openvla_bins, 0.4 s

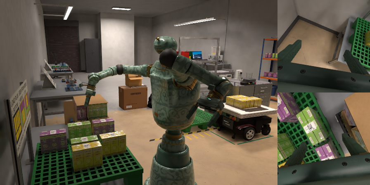R -409 91 1615, -26 96 2, -11 -5 99, 91. L 270 124 927, -63 73 -27, -56 -18 81, 110. Base. Camera 838, 0 -98 -22

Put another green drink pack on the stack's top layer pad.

105 174 88 150 86 132 211 128 128 128 128 128 128 255 128 128 128
